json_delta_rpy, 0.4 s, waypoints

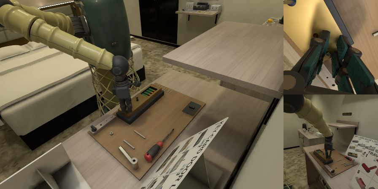R 709 -122 84, 0 0 -100, 91 -41 0, 16. Base. Camera 1304 -264 620, -74 29 -61, 42 90 -9

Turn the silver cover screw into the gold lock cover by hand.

{"arm": {"position": {"x": -12.5, "y": -0.3, "z": -0.2}, "rotation": {"roll": 0.0, "pitch": 0.0, "yaw": 49.7}}, "base": {"forward": 0.2, "left": 0.0, "turn_left": 0.0}}
